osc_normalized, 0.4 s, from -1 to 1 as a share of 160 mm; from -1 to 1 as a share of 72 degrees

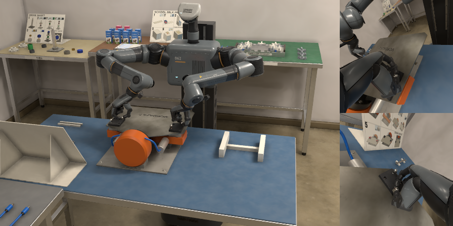R 527 -262 121, -1 -2 -100, 38 -93 1, 3, tips 16 30 108, 25 56 109, 6 45 63, -14 43 56. L 526 51 120, 1 0 -100, 53 85 0, 3, tips 17 -31 107, 25 -57 109, 6 -45 63, -14 -42 57. Base. Camera 2228 515 990, -87 -27 -41, -28 96 -3

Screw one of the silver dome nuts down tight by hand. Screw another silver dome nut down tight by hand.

[0.016, -0.004, 0.001, 0.006, 0.009, 0.326, 0.77, 0.004, -0.040, 0.009, 0.007, 0.050, 0.001, 0.000, -0.005, 0.016, -0.001, -0.007, 0.012, 0.014, 0.010, 0.005, 0.003, 0.001, 0.444, 0.81, 0.001, 0.021, 0.001, 0.007, -0.030, 0.000, 0.000, 0.000, 0.000, 0.000, 0.000, 0.000, 0.001, 0.000, -0.001]
